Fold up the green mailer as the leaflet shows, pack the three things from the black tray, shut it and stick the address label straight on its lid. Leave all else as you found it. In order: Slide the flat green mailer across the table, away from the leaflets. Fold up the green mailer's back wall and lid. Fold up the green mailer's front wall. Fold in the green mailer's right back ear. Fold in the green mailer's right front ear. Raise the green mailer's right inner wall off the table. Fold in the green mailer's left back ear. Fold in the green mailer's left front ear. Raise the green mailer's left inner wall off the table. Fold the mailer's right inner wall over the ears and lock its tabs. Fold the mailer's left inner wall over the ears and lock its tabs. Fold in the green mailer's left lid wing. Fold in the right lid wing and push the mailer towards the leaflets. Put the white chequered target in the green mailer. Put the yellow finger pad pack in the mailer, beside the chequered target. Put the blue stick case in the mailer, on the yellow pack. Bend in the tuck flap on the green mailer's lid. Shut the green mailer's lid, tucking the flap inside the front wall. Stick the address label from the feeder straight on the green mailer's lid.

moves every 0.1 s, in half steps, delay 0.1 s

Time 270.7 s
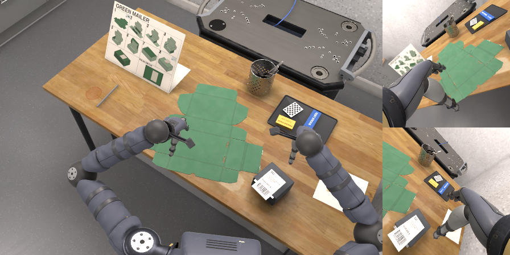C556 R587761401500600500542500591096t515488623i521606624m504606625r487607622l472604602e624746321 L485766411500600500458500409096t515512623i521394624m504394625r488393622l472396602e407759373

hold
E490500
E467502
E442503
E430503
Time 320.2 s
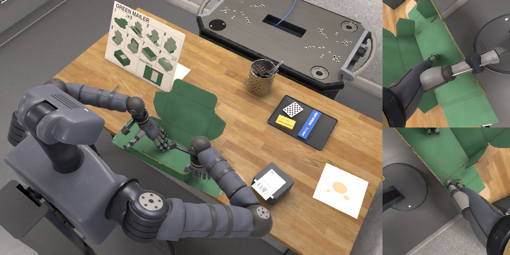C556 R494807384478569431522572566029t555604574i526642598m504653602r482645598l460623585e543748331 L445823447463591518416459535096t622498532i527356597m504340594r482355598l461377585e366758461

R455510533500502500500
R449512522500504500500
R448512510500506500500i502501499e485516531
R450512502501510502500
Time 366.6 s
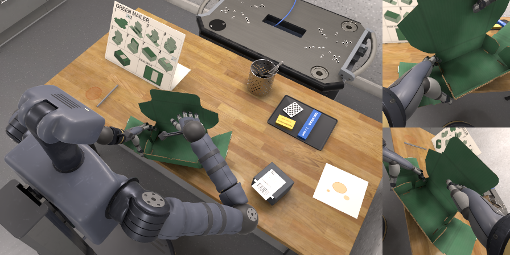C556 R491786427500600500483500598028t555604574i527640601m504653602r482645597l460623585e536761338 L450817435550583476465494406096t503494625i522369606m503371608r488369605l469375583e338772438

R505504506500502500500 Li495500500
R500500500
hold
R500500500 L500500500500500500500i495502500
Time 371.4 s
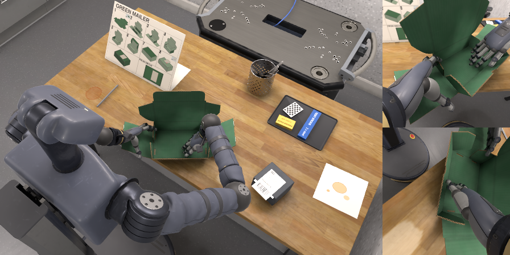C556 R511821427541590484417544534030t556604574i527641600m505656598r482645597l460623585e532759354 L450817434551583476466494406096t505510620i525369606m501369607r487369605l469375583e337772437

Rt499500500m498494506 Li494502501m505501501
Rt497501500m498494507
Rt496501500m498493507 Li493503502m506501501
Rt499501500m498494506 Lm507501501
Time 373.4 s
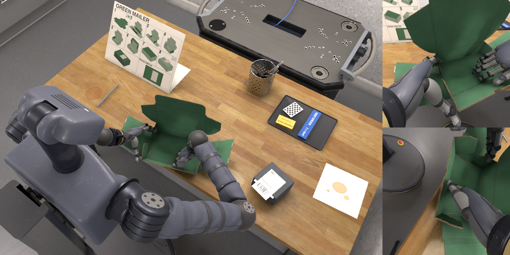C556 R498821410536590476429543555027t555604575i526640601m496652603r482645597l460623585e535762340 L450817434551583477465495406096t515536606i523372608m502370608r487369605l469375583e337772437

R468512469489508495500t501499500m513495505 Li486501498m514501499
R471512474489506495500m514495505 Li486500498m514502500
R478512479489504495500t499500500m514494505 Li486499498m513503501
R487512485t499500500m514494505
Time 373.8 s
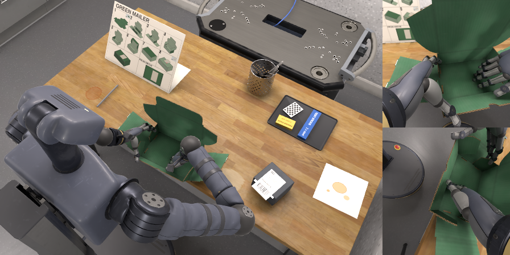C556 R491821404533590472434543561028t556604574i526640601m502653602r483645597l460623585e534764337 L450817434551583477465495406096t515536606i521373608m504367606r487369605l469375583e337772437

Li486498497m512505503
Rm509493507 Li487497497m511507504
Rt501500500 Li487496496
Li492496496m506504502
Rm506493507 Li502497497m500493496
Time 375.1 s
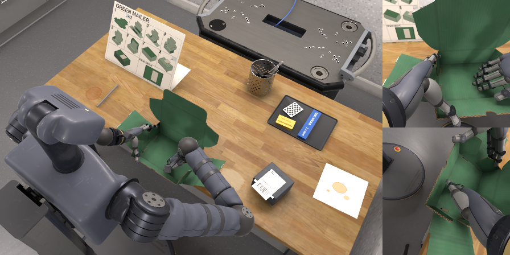C556 R490821403533590472434543562029t556604574i526640601m508654602r483645597l460623585e533765337 L450818434551583476465494406096t515536606i529360598m503363609r487369605l469375583e337772437

Rm501492508 Li493497497m507503504
Rm501490510 Li493498498m507502503
Rm501491509 Lm507501502
Rm501494506 Li493498498m507499500
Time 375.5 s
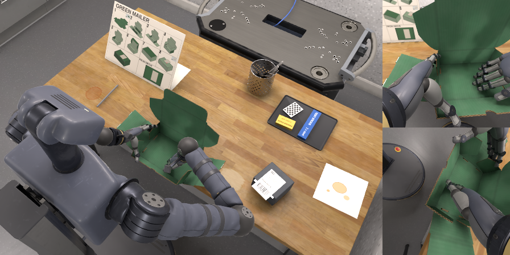C556 R489821403533590472434543561028t556604574i526640601m506653603r483645597l460623585e533765337 L450817434551583476465495406096t515536606i529359598m504362610r487369605l469375583e337772437

R506512498491492494500 L496502498498502501500m507497498
R511512505491482494500m502495504 L493504493m507495496
R513512511491474494500 L489504491497504500500m507494495
R514512512491474494500m502495505 L486506491497508500500i493499499m507495495
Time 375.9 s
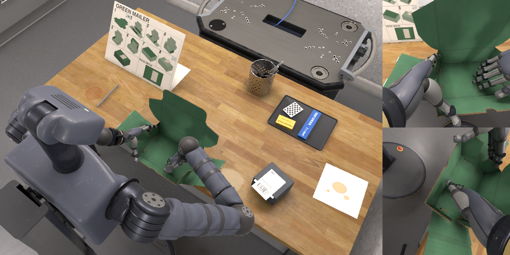C556 R490821404534590474430543557028t556604574i526640601m505653603r483645597l460623585e534764338 L449818433550583475464494407096t515536606i529358597m505357608r487369605l469375583e337772437

R514512512493474493500 L486508495500508497500m506498498
R514512512493474493500m502495505 L490510497504506495500i494499499m505503503
R514512512493472493500m501494506 L494510499506502495500i494499499m503507506
R515510514491474491500 L498508501505500496500m502508507
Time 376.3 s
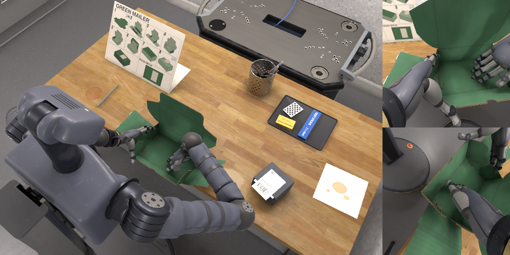C556 R493821408538590481421543543028t556604574i526641601m505653602r483645597l460623585e534762341 L447819432550583473459496409096t515536606i528357596m507350602r487369605l469375583e333769437

R510510507491482491500m501493507 L500506500502500496500m500508507
R506510501494492492500m501493507 Li494498498m500508507
Lt498500500m500508507
R504512495m501493508 Lm501508507
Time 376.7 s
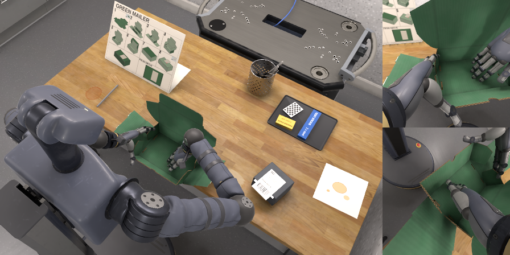C556 R495821411541590486416543532028t556604574i526641601m504653601r483645597l460623585e534761344 L446820432552582475458499409096t516537606i527357596m505353604r487369605l469375583e332770436

Lm503508507
Rm502493508 L500502500495498504500i494498497m504508507
L499498498492498506500m506509507
Rm502494508 L496496495487498507500m502504503
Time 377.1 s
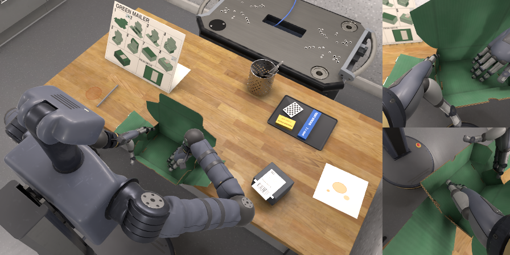C556 R495821411541590486416543532029t556604574i526641601m504654601r483645597l460623585e534761344 L446820432551582475458498409096t515537606i527357596m504353605r487369605l469375583e332770436

L494496492487500507500m503505504
L494500492491500504500m504507505
Rm500490511 Lm506508507
Rm500489511 Lm507508507
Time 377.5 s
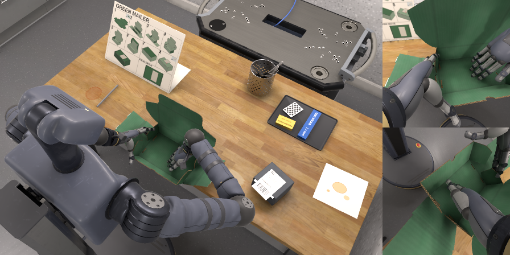C556 R495821411541590486416543532029t556604574i526641601m505654602r483645597l460623585e534761344 L445818430548583470458492410096t514537606i527355595m504352604r487369605l469375583e333768438

Rm500494506 Lm507509507
Rm500490510 Lm507509507
R501500502500500500500m500493507 L501500502500500500500
Rm500494506
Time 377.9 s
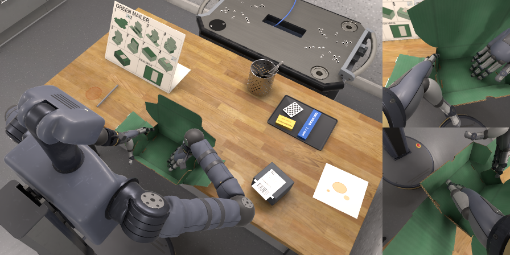C556 R495821411541590486415543532029t556604574i526641601m505653602r483645597l460623585e534761344 L445818430548583470458491410096t514537606i528356595m505352604r487369605l469375583e333768438

Rm499495504 Lm507509507
hold
Rm499499501
R503506498495500494500m499499500 L500502497
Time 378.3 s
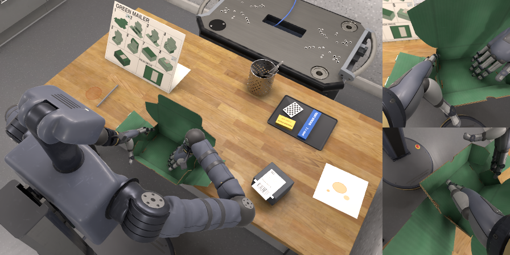C556 R495821411539591487415541532026t556604574i526641601m505649607r483645597l460623585e534761343 L445818431547583471458492410096t514537606i528357596m505354605r487369605l469375583e333768438

R505512494492500489500m499500499 L500504497496498501500
R506516491492500486500m499501499 L500504497493496500500
Lm506509507
Rm500499501 Li493498498
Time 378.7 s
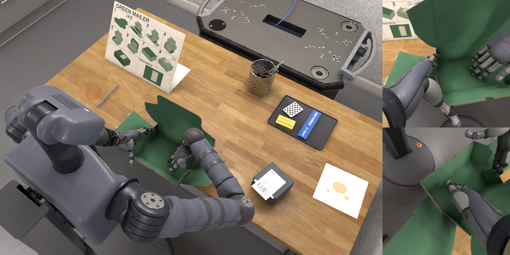C556 R496821411542590486416545531028t556604574i526641601m504653601r483645597l460623585e534761344 L446818430548583470459491409096t514537606i528357596m505354605r487369605l469375583e333768438

Rm500497504 L498504501
Li493498497
R498514497493500490500m501497504 Lt500500501m506508506
Rm501496504 Lt504494508
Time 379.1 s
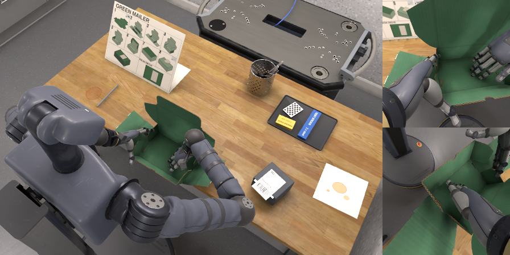C556 R496821410542590486416544532029t556604574i526641600m504654600r483645597l460623585e534761344 L446818430548582470459491409096t514537606i529357597m505354606r487369605l469375583e333769438

Rm501496505 Lt505486511i493497497
Lt502488509i494498497
Lt495486508
Lt495486507
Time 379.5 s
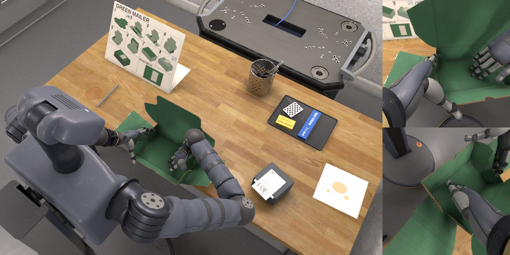C556 R496821410542590486416544532029t556604574i526641600m504654601r483645597l460623585e534761344 L445818430548582470459491409096t518526616i529357597m506354606r487369605l469375583e333769438

Rm501496505 Lt495485506m505508506
Lt493480505i493497498
Lt491479504
Rm501497504 Lt490480502
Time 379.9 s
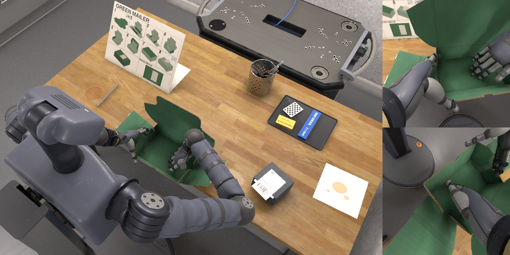C556 R496821410542590486416544532029t556604574i526641600m504654601r483645597l460623585e534761344 L445818430548582469459490409096t513512623i529357597m506354606r487369605l469375583e333768438

Lt494484503
Lt498488503i493497496m506508506
Rm502496504 Lt497491502i493497495m507508506
hold
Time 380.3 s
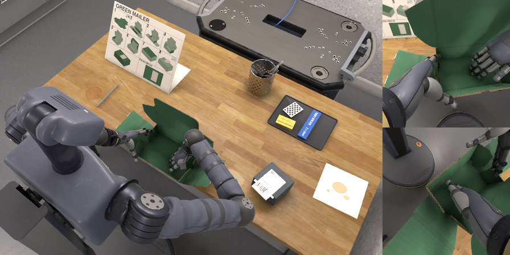C556 R496821410542590486416544532029t556604574i526641600m504654601r483645597l460623585e534761344 L445817429548582468459489410096t512505624i529357598m506355606r487369605l469375583e333768438

Lt512498501m506506505
Rm501495505 Lt510496502
Lt508494502m506505504
Rm502494506 Lt505494501
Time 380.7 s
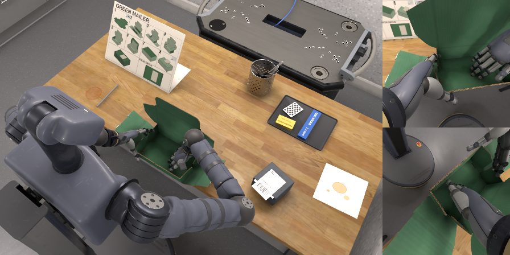C556 R496821410542590486416544532029t556604574i526641600m504654601r483645597l460623585e534761344 L445818430548582470459491409096t518498627i530358597m507356607r487369605l469375583e333769438

R500498497 Lt500495501m506504503
R500476497 Lt493495500m507503502
R503452500493508490500m502494507
R504434502495522494500m500500501
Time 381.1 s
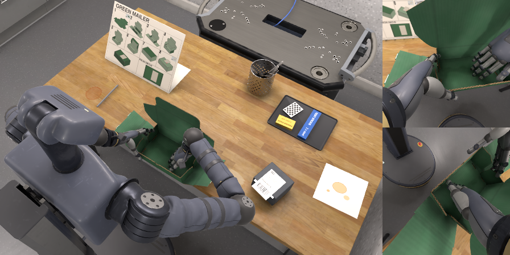C556 R496819410544589485417546531027t556604574i526641600m505650605r483645597l460623585e534760345 L445818430548582470459491409096t518491628i530357596m507355607r487369605l469375583e333769437

R509428496496530495500m499504496
R516432484499536498500
R522434472503536500500m499503496
R528436460504536502500
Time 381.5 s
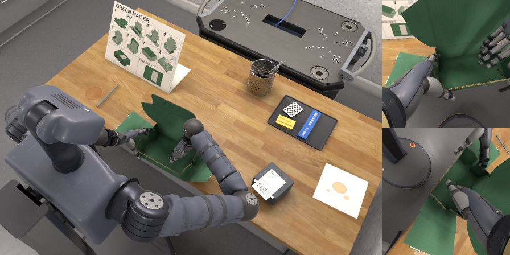C556 R498804408542587474426549546028t556604574i526641600m505652604r483645597l460623585e537756345 L445818430548582470459490409096t513490627i529356595m508354606r487369605l469375583e333769438

R536442451507532507500
R545452443511528512500
R551466434515528514500
R556482427519528516500
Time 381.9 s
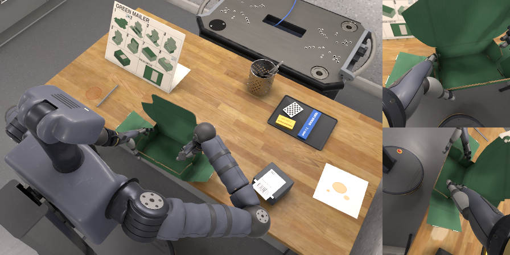C556 R505791398530591471438542566029t556604574i526641600m504653602r483645597l460623585e543749329 L445818430548582470459490409096t513490627i529356595m508354606r487369605l469375583e333769438

R559500425522528516500
R561518424523528515500
R558530423523528515500
R555536423522526514500
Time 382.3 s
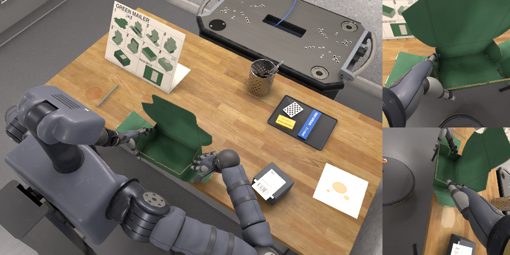C556 R517791382513597482450523583029t556604574i526641600m504653602r483645597l460623585e542736295 L445818430548582470459490409096t513490627i529356595m508354606r487369605l469375583e333769438

R553544423523526511500
R549550425521528509500
R536558444519522506500
R516566471518512504500
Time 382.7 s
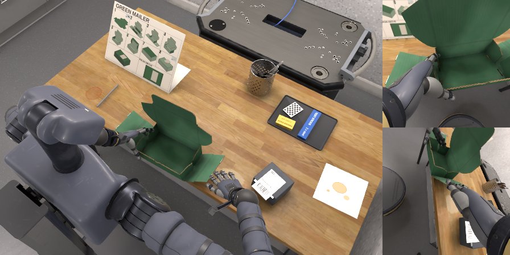C556 R527800365502600497467504594029t556604574i526641600m504653602r483645597l460623585e535712276 L445818430548582470459490409096t513490627i529356595m508354606r487369605l469375583e333769438

R505572486516506505500
R496572491515506504500
R482568498511508502500
R469562505507508500500
